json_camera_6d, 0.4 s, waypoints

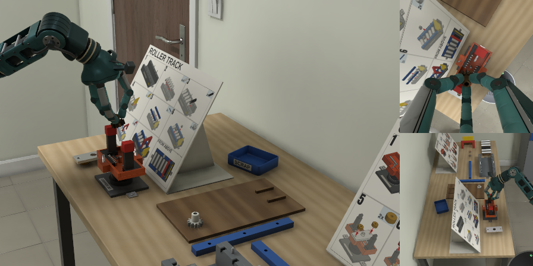R -202 -43 1306, 23 88 41, -86 38 -34, 13, tips 0 -14 152, 13 7 153, -13 8 153. Base. Camera 646, 1 -92 -38
{"arm": {"position": [-0.202, -0.043, 1.306], "rotation": [0.454, 0.276, -0.847, -0.862, 0.376, -0.340], "gripper": 0.013, "thumb": [0.000, -0.014, 0.152], "index": [0.013, 0.007, 0.153], "middle": [-0.013, 0.008, 0.153]}, "base": [0.000, 0.000, 0.000]}

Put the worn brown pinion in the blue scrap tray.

{"arm": {"position": [-0.222, -0.072, 1.299], "rotation": [0.349, 0.196, -0.916, -0.688, 0.718, -0.109], "gripper": 0.000, "thumb": [0.000, -0.010, 0.151], "index": [0.008, 0.005, 0.151], "middle": [-0.009, 0.005, 0.151]}, "base": [0.000, 0.000, 0.000]}
